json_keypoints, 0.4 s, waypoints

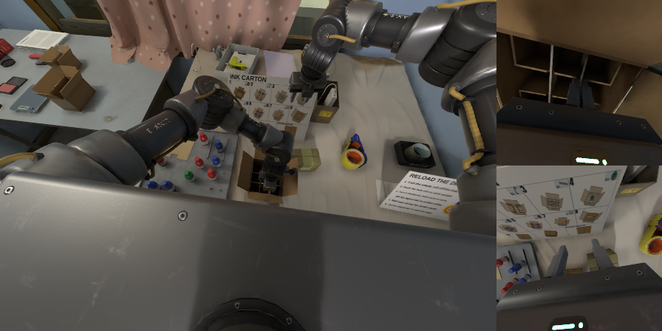R 644 -122 290, 26 0 -97, 11 -99 3, 46. L 352 -46 61, -1 1 -100, -100 1 1, 2. Base. Camera 110 8 774, 41 6 -91, 14 -99 0
{"right": {"points": [613.3, -121.5, 405.8, 640.7, -88.8, 288.9, 647.9, -154.5, 290.9]}, "left": {"points": [353.0, -47.2, 181.4, 340.5, -46.1, 61.6, 362.5, -46.3, 61.3]}, "base": [0.0, 0.0, 0.000]}

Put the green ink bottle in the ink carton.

{"right": {"points": [613.4, -121.7, 405.7, 640.7, -89.0, 288.8, 647.9, -154.7, 290.8]}, "left": {"points": [352.5, -47.7, 191.0, 334.7, -46.4, 71.2, 367.7, -46.5, 70.9]}, "base": [-0.1, 0.0, 0.000]}
